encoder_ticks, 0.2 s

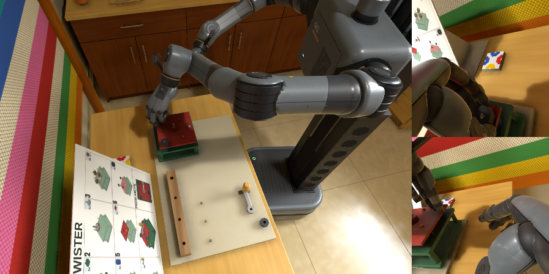R joints 20 70 -41 104 -65 23 -169, 526 -115 116, -9 80 -60, 100 9 -3, 96, tips 17 -13 122, 29 106 123, 6 107 125, -18 107 121. L joints 96 32 -102 89 73 -88 135, 632 56 115, 0 0 -100, -56 -83 0, 27, tips 17 -25 124, 26 -69 125, 6 -68 125, -13 -40 66. Torso joints 631. Base. Camera 508 615 827, -4 -55 -84, -100 4 2
2276,2847,1579,3230,1310,2314,129,96,17,-13,122,29,106,123,6,107,125,-18,107,121,3139,2413,884,3059,2876,1048,3580,27,17,-25,124,26,-69,125,6,-68,125,-13,-40,66,631,0,0,2048

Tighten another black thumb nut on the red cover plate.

2277,2848,1578,3230,1309,2314,131,96,17,-13,122,29,106,124,6,107,125,-18,107,121,3139,2414,884,3059,2876,1049,3579,19,17,-28,124,26,-64,125,6,-62,125,-13,-40,66,631,0,0,2048
